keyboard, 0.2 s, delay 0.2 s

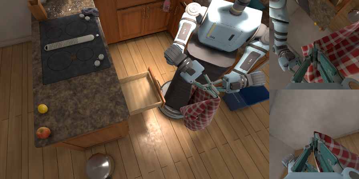R 319 537 250, 67 18 -72, -64 63 -44, 2. L 348 647 328, -97 21 -9, 22 72 -66, 3. Camera 1970, 0 90 44, 100 0 0

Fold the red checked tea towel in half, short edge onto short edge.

R> x2 L> f5 w3 j2 x3
